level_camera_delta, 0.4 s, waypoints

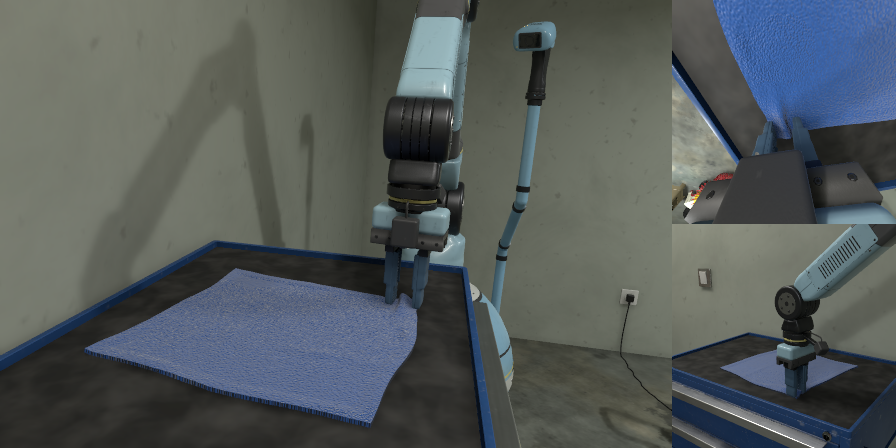R 106 241 649, 0 100 0, -94 0 33, 26. Camera 1216, 1 22 98, 100 -5 0

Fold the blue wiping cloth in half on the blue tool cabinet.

R492502504500501500482
